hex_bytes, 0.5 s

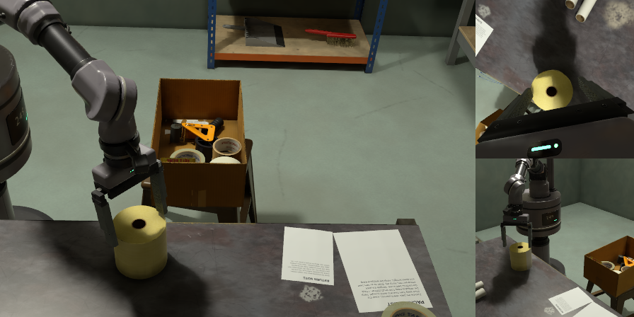R -147 826 809, 13 99 -11, -68 0 -73, 110. Camera 1697, 3 63 77, 100 -5 0

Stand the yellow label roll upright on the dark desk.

7C976A8077FF80680E00A
